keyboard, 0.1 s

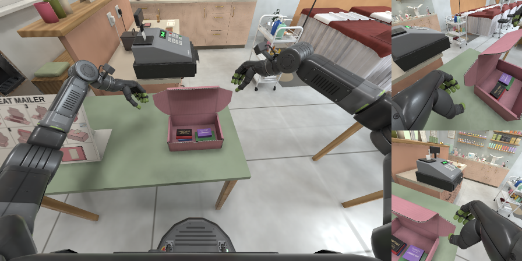R 169 350 532, -45 89 3, -10 -8 99, 36, tips 15 21 125, 21 72 125, 4 73 125, -13 73 122, -28 75 110. L -239 426 507, 44 87 -22, -35 -5 -93, 36, tips 15 -21 124, 21 -73 126, 4 -72 126, -13 -72 121, -27 -75 109. Base. Head 0 49. Camera 605, 0 77 63, 100 0 0

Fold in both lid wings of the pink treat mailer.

R> d4 f4 w8 k4 q1 j1 x1 L> d5 r10 w7 k2 q3 l1
